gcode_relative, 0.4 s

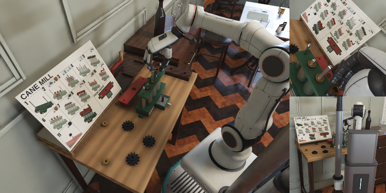R 532 44 181, 1 3 -100, 57 82 3, 18, tips 21 46 176, 34 85 178, 9 85 178, -15 61 80, -31 59 72. Camera -29 578 792, 53 -43 -73, -63 -78 0

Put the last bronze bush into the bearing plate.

G91 G1 X0.3 Y-0.4 Z-23.5 A-0.2 B0.2 C0.0 S3.4
M100 (thumb) 0.0 -1.2 0.8
